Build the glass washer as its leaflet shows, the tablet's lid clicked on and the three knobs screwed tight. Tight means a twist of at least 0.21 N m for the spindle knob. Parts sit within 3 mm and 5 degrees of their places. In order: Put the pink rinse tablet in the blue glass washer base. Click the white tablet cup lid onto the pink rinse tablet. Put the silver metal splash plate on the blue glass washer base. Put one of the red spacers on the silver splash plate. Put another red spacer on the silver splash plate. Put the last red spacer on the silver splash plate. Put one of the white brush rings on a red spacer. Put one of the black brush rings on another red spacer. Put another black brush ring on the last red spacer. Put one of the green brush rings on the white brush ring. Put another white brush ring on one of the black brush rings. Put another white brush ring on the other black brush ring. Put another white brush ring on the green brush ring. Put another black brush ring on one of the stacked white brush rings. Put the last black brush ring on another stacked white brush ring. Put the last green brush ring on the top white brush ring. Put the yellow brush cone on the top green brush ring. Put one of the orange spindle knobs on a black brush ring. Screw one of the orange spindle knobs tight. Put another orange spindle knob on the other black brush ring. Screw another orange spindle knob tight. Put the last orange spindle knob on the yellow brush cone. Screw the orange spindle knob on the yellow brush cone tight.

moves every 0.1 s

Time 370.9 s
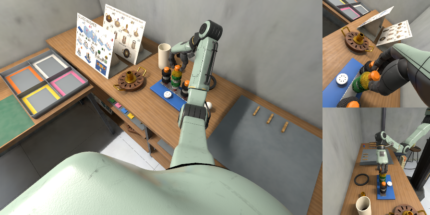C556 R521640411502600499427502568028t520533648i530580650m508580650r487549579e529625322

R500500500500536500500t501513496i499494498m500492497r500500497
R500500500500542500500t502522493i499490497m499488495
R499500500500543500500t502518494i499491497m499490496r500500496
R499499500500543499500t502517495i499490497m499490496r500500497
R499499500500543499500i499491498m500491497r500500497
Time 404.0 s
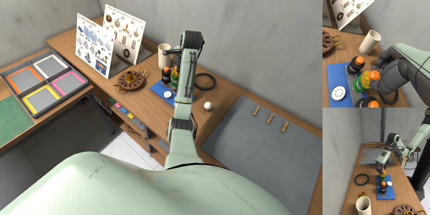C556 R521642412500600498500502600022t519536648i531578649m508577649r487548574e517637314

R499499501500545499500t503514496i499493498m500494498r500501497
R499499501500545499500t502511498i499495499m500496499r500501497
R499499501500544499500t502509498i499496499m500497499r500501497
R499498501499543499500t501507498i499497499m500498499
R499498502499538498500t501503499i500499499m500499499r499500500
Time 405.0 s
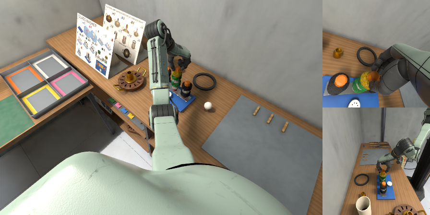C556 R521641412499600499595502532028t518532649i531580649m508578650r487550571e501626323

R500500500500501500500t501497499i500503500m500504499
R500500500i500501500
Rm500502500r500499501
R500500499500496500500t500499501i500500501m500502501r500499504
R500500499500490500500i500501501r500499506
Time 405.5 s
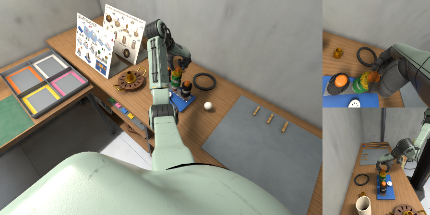C556 R521641412499600499594502533034t519529648i531582650m508582649r487549573e501626323

R501500500500481500500i500501500r500500506
R501500500500468500500
R501500499500460500500i500501500r500500502
R501500499500457501500
R501500500500456501500t501499500r500500501
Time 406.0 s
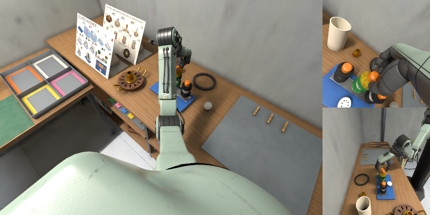C556 R521641412500600498558502582035t519529649i531584650m508583650r487548579e508635316

R501500500501455501500
R501500500500455501500
R501499500500456501500
R501499500500457502500
R501500500500457502500
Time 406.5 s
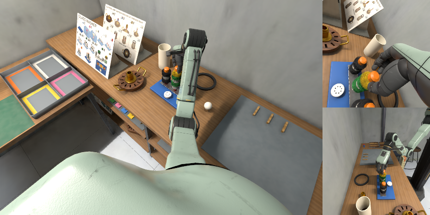C556 R521641412502600498476502597036t520528649i531584650m508583650r487549580e521634316

R501500500500458501500
R501500500500459501500
R501500500500465501500t500504500i500496500m500497500
R501499500500475502500t500506500i500494500m500495500
hold
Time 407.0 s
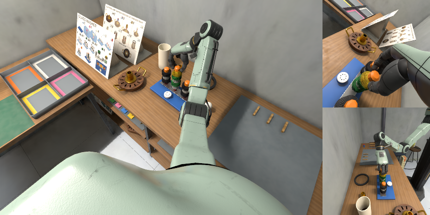C556 R521642412502600500422502562033t520530649i531582650m508582650r487549580e530622323

R500499499500505500500t500509498i500495499m500496499r500500499
R500499499500520500500t501513496i499493498m500495498r500500496
R500500499500532500500t501510497i499495498m500496498
R499500500500539500500t502510498i499493499m500495499r500500496
R499499500500542500500t502512497i499492498r500500497
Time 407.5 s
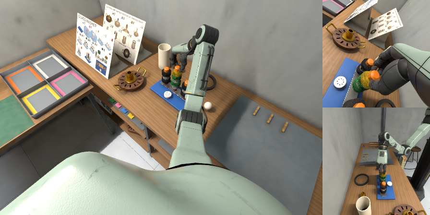C556 R521641412501600499444502583024t519535648i531579650m508578649r487549576e526631318

R499499500500543500500t502515496i499491498m500494498r500500497
R499500500500543499500t503513497i499493498m500495498r500500497
R499500500500544499500t503509498i499495499m500497499r500501497
R499500501500545499500t503506499i499497499m500499500r500501497
R499500501499544499500t502504499r500501497
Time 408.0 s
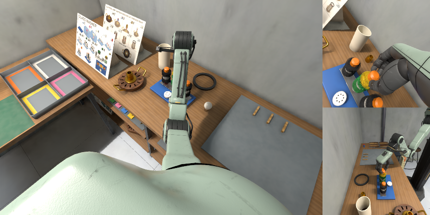C556 R521641412499600499533502594024t519534648i531578650m508577649r487549571e513637314

R499500501499544499500t502503499i499498499m500501500r499501499
R499500502500544499500t502503500r500500501
R499500501500543499500r500500503
R499499501499536499500t501502500i500499500m500499500r500500501
R499499501499525499500t500501500i501500500m500499500r500500498
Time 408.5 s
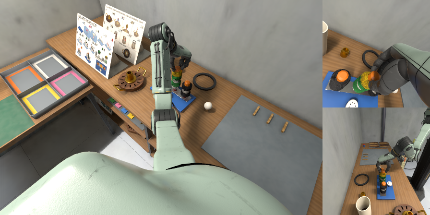C556 R521641412498600500591502542026t519533649i531578650m508579650r487550571e502629321

R500499501499509499500t500500499i500501500m500499500r500500498
R500499500499494499500t500499500m500500499
R500500499500479500500i500502500m500501500
R500500499500465500500t500498500i500502500m500502500
R501501499500458500500t500497500i500504500m500504500
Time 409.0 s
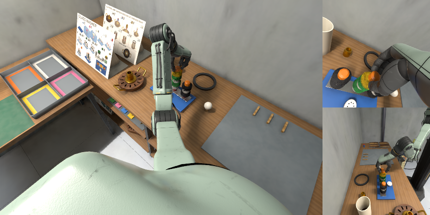C556 R521641412499600498579502561029t519531649i531580650m508580650r487550569e504632319

R501501499500456500500
R501500499500456501500i500503500r500499504
R501500500500456501500r500499507
R502500500500455501500r500499507
R502500500500455501500r500500506
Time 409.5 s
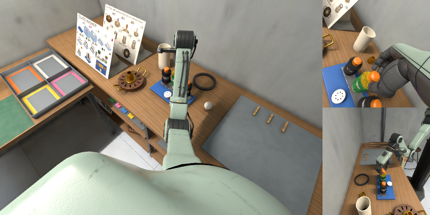C556 R520642412501600498515502599035t519529649i531584650m508583649r487549575e516636314

R501499500500456502500
R501499500500457502500r500500502
R501499500500458501500
R501500500500459501500t501501500r500500501
R501500499500467502500t501505500i500496500m500497500
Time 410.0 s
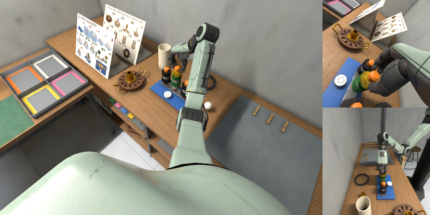C556 R521641412503600499431502572035t519529649i531584650m508583649r487549579e528626321

R500499499500478501500m500496500
R500499499499493501500t500505500i500496500m500496500
R500500499499507501500t500501500i499500500m500501500
R499500500500522500500t501510497i499496499m500497499r500500498
R499500500500534500500t502522493i499490497m499490496r500500496
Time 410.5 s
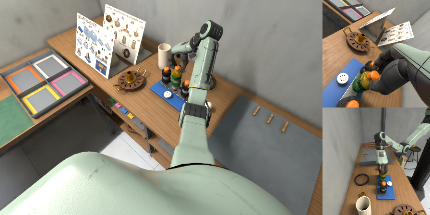C556 R521641411501600499425502566028t519533649i531580650m508581649r487549580e529625321

R499500499500540500500t504533488i498484495m499485494
R498499500500542500500t504530489m499487495r500500496
R498499501500543499500m500487495r500500497
R498499501500544499500t505528490i498486496m500488496r500500497
R499499501500545499500t505526491i498487496m500489496r500501497
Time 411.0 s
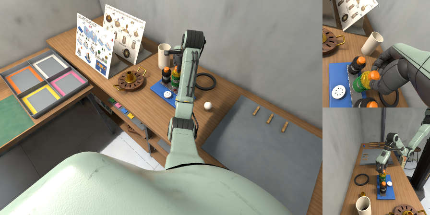C556 R521642412500600498502502600022t518537648i530578649m508578649r487549574e518636314

R499499501500545499500t505524492i499488497m500490496r500501497
R499499502500545499500t504521493i499490497m500491497r500501497
R499499502500545499500t504519495i499491498m500493498r500501497
R499499502500544499500t504517495i498493498r500501497
R499499502500543498500t504514496i498494498m500495498
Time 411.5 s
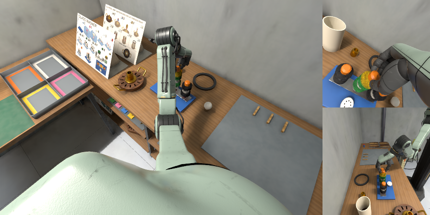C556 R521642412498600498571503570023t518536648i531578649m508578649r487550569e505633318

R500499502500534498500t502506498i499497499m500498499r500500501
R500499501500522499500t501500500i501500500m500500499r500499502
R500499501500511500500t501500500i501501500m500501500
Rt501500500
R500499500499501499500t501500500i500502500m500501500
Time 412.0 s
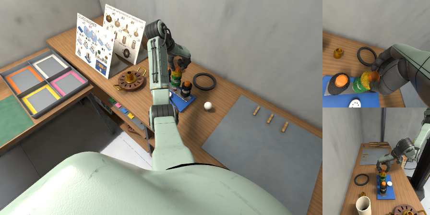C556 R521641412498600500595502532026t517533648i532579649m508579649r487550570e501626323

Rt501499500i500503500m500502500
R500500500500500500500t501497500i500504500m500504500
Ri500502500m500503500
Rt501497500r500500502
Rt501498500i499500500r500499506
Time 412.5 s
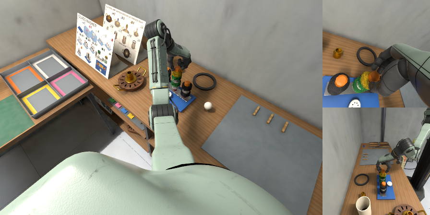C556 R521641412498600499595502531033t518530648i532582649m508583649r487550570e501626323

R501500500500492500500i499501500r500499507
R501500500500481500500r500499506
R501499499500470500500i500501501m500500501r500500504
R501499499500461500500
R501499499500457501500
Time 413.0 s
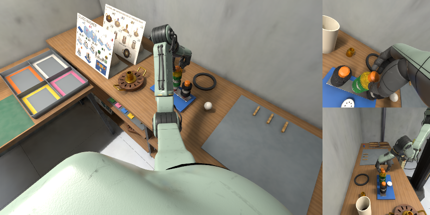C556 R521641412500600498573502569035t519529648i531584650m508583650r487549579e505633318

R501500499500456501500r500500501
R501500500501456501500
R501501500501456501500
R501500500500456501500
R501500500500457501500
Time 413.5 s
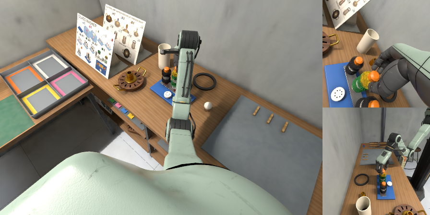C556 R521641412502600498496502600035t519529648i531584650m508583650r487549580e518636314

R502499500500457501500
R501500500500458502500i500497500m500498500
R501499500500464502500t501504501i500494500m500495500
R501499500500474501500
R500499500500494501500t501504500
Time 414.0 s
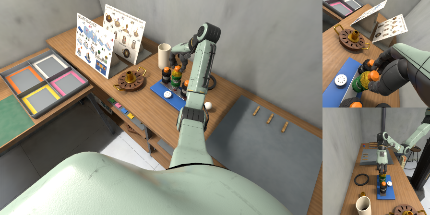C556 R521641411502600499432502574029t519532649i531580651m508579650r487549580e528627320

R500499499499515501500t501504499i499496499m500498499r500500499
R500499498500531500500t500502499i500498499r500499500
R500500499500540500500t500501500
R500500500500543500500t500501500i499498499r500500501
R500500500500544499500t500502499i499497499
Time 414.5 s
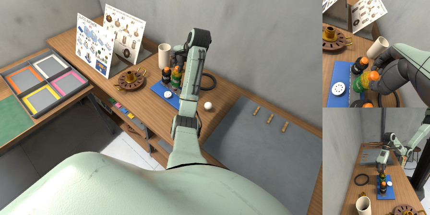C556 R521641412500600498483502599026t519533649i531579650m508579650r487548580e521635315

R500500500500544499500t501508498i499495499m500496499r500501497
R500500500500544499500t502512497i499493498m500495498r500500496
R500500500500545499500t503515496i499492498m499494498
R500500500499544499500r500500497
R500500500499543499500t503513497r500500497
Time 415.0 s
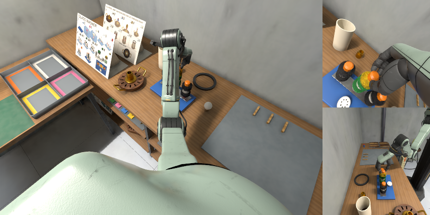C556 R521641412498600499564502577023t518535648i532578650m508577649r487549576e508635316

R500500501499541499500t502509498i499495499m500497499r500500498
R500499501499535499500t501503500i499499500m501500500r500500501
R500499500499523499500t501500500i500501500m500501500r500500502
R500499500500501499500t503500500i500502500m500501500r500500502
R500500501500481499500t503500500m500502500
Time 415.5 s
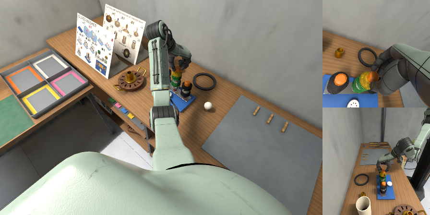C556 R521641412499600500592502539026t516533648i531578650m508577649r487549576e502628321

R500500500499468500500t503500500i500502500
R500500500499460500500t502498500i500503500m500503500
R501500499500456501500t501497499i500503500m500503500
R501500499500455501500
R501500499500455501500t500499500m500502500r500500502
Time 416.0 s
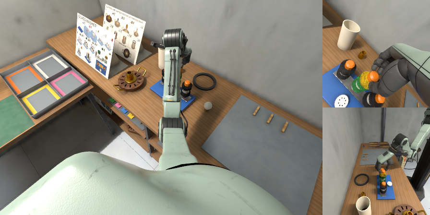C556 R521641412500600498541502591033t519530648i532582650m508581649r487549576e511636315

R501501499500455501500i499501500m500502500
R501500500500455501500t501499501r500500503
R501500500500456502500
R501500500500456502500
R501500500500459501500t500503500i500498500m500498500
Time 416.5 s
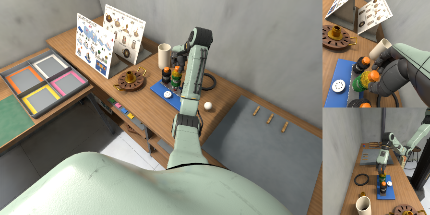C556 R521641411502600498458503591035t519529649i531583650m508583649r487549579e524632317

R501500500500467501500t500505500i500496500m500496500
R501500500500481502500t500505500i500496500m500496501
R500500500500502502500t500504500i500499500m500496500
R500499499500522501500t500501500i500499500m500501500
R499499499500535500500t501511497i499494498m500496498r500500498
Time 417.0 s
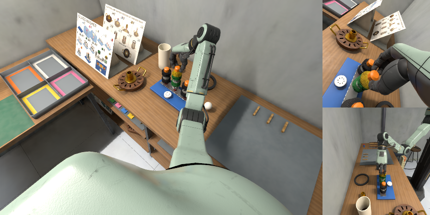C556 R521641411501600499439502580027t519534649i531581650m508579650r487549579e527629318

R499500499500541499500t502522493i498488497m500491496r500500496
R499500500500542499500t504528490i498485496m499487495
R499499501500543500500i498485496r500500496
R499499502500544499500t508528491i498485496m499487496r500500497
R500499502500544499500t509526491i498487496m500489496r500500497
